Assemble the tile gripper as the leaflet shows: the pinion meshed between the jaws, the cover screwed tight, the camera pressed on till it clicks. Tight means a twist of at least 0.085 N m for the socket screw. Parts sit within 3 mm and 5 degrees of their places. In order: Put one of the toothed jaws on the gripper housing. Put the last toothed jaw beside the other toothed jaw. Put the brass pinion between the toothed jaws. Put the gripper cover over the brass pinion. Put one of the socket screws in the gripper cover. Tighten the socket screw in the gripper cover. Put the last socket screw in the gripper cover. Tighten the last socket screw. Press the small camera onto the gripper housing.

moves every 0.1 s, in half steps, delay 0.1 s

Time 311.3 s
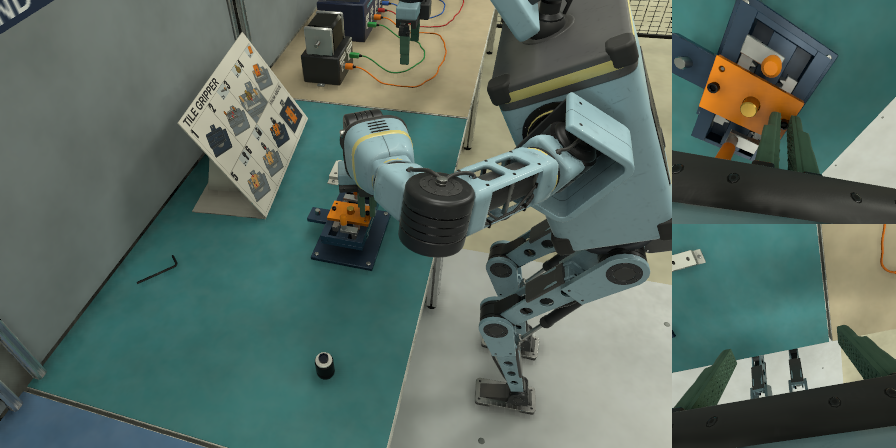C544 R534660558500600500530500595110e575625621 L502701459500600500600500499009e525633387

L500500500500546500500
L500500500500588500500e498502502
L500500500500606500500e498502502
L500500500500610500500e498504500
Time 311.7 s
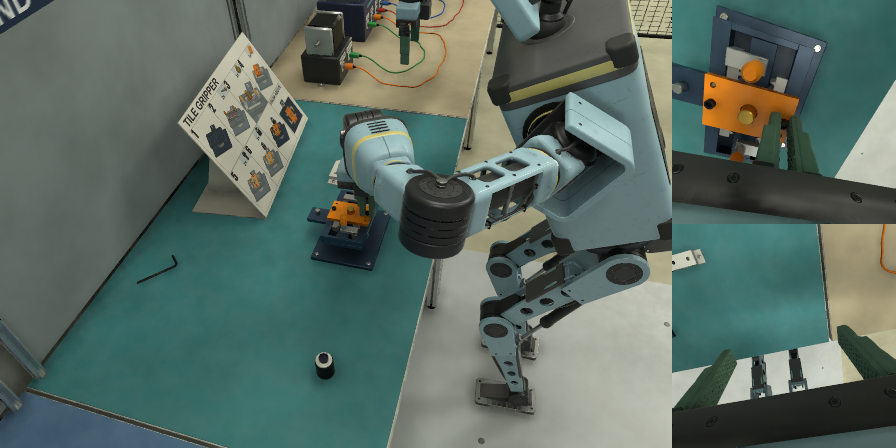C544 R534660558500600500530500595110e575625620 L503701459500600500585500447009e525633387

L500500500500612500500e500506498
L500500500500612500500e500504500
L498500500500610500500e500504500
L498500500500610500500
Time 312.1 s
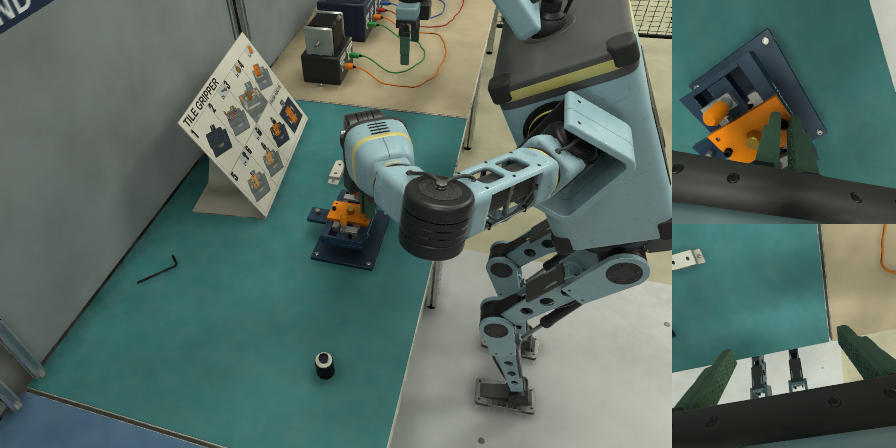C544 R534660558500600500530500595110e575625621 L503701459500600500528500404009e525634386

L498500502500610502500
L498500502500612502500
L500500502500612500500e500502498
L500500502500612500500e500498500
